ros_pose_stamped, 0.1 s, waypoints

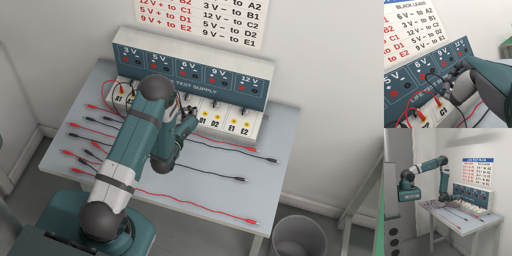R 608 11 133, 80 53 -29, 59 -78 19, 0, tips 18 36 106, 20 56 107, 7 46 62. Base. Camera -316 -374 1517, 52 20 -83, 36 -93 0
pose: {position: {x: 0.6079, y: 0.0114, z: 0.1329}, orientation: {x: -0.741, y: -0.307, z: -0.585, w: 0.117}}
gripper: {position: 0.0000}
thumb: {thumb_x: 0.0181, thumb_y: 0.0362, thumb_z: 0.1060}
index: {index_x: 0.0195, index_y: 0.0563, index_z: 0.1074}
middle: {middle_x: 0.0067, middle_y: 0.0456, middle_z: 0.0619}
base: {forward: 0.0000, left: 0.0000, turn_left: 0.000}

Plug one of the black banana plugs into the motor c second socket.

pose: {position: {x: 0.6566, y: 0.0181, z: 0.1242}, orientation: {x: -0.683, y: -0.234, z: -0.665, w: 0.193}}
gripper: {position: 0.0007}
thumb: {thumb_x: 0.0191, thumb_y: 0.0422, thumb_z: 0.1030}
index: {index_x: 0.0202, index_y: 0.0487, index_z: 0.1019}
middle: {middle_x: 0.0067, middle_y: 0.0452, middle_z: 0.0622}
